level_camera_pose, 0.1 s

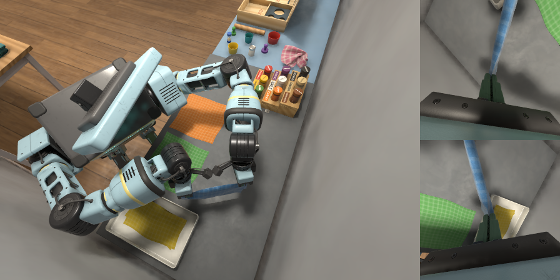R -110 732 156, 4 97 -25, 17 -25 -95, 2. L 80 732 192, 5 97 -26, -18 26 95, 2. Base. Camera 927, -4 89 45, 100 4 0
R473683289504597475517475405002 L520683298505597474482526595002 B500500500

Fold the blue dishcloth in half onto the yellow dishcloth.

R472683289504597475517475405000 L520683298505596474483526595000 B480511434
